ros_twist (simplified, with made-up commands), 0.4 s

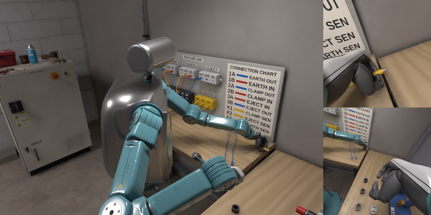R 312 -352 230, -18 39 -91, 91 42 0, 9, tips 18 30 106, 18 65 108, 6 43 74. L 686 148 -4, 32 -33 -89, -72 -69 0, 2, tips 18 -34 105, 18 -58 107, 6 -44 68. Base. Camera 137 -928 790, -2 91 -41, 100 0 -6

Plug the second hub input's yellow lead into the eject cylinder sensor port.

right_twist: {linear: {x: 0.000, y: 0.000, z: 0.000}, angular: {x: 0.00, y: 0.00, z: 0.00}}
right_gripper: {position: 0.010}
right_thumb: {thumb_x: 0.000, thumb_y: 0.000, thumb_z: 0.000}
right_index: {index_x: 0.000, index_y: 0.000, index_z: 0.000}
right_middle: {middle_x: 0.000, middle_y: 0.000, middle_z: 0.000}
left_twist: {linear: {x: -0.001, y: 0.000, z: 0.010}, angular: {x: 0.00, y: 0.00, z: 0.00}}
left_gripper: {position: 0.000}
left_thumb: {thumb_x: 0.002, thumb_y: -0.005, thumb_z: -0.002}
left_index: {index_x: 0.002, index_y: 0.003, index_z: -0.001}
left_middle: {middle_x: 0.000, middle_y: 0.000, middle_z: -0.006}
cmd_vel: {linear: {x: 0.000, y: 0.000}, angular: {z: 0.000}}
